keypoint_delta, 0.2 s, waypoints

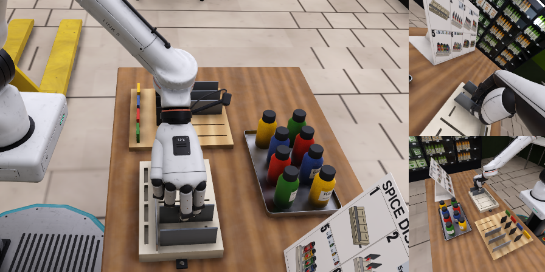R 6 725 604, -2 100 -4, 17 -4 -98, 0, tips 22 56 176, 34 76 178, 10 75 177, -14 61 80, -31 60 72. Base. Camera 1644, 4 65 76, 100 -6 0

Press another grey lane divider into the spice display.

R498512500502500501502500501t503524490i497488496m498486493r499500499l501499500 B500500500
